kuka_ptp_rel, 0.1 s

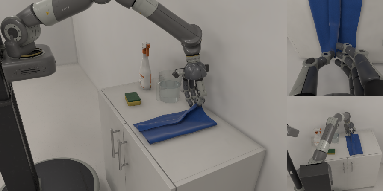R joints 31 60 4 63 -33 56 -113, 697 -403 90, 6 -24 -97, 18 96 -22, 3, tips 0 -13 176, 30 10 177, 0 12 179, -30 10 177. Torso joints 797. Camera 81 -1112 573, 39 80 -45, 90 -44 0

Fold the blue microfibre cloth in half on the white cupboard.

PTP_REL {A1 -1.20, A2 0.80, A3 -0.38, A4 0.09, A5 -0.74, A6 -0.76, A7 0.40}
GRIP(0.0)
